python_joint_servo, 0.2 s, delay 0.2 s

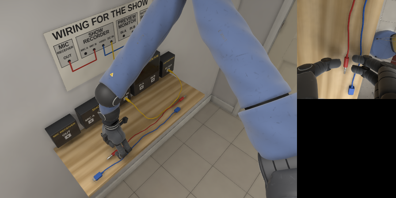R joints -45 137 19 124 -42 8 1, 612 -377 27, 1 3 -100, -89 45 0, 26, tips 0 -25 158, 15 23 160, -15 24 160. Torso joints 709. Base. Camera 351 42 850, 17 -67 -72, -97 -25 0
arm.servo_j([-0.787, 2.388, 0.335, 2.169, -0.737, 0.134, 0.023])
arm.gripper.move(0.026)
arm.move_thumb(0.000, -0.025, 0.158)
arm.move_index(0.015, 0.023, 0.160)
arm.move_middle(-0.015, 0.024, 0.160)
torso.move(0.709)
base.move(0.000, 0.000, 0.000)

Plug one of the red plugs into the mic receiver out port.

arm.servo_j([-0.802, 2.385, 0.335, 2.169, -0.726, 0.114, 0.021])
arm.gripper.move(0.027)
arm.move_index(0.015, 0.024, 0.160)
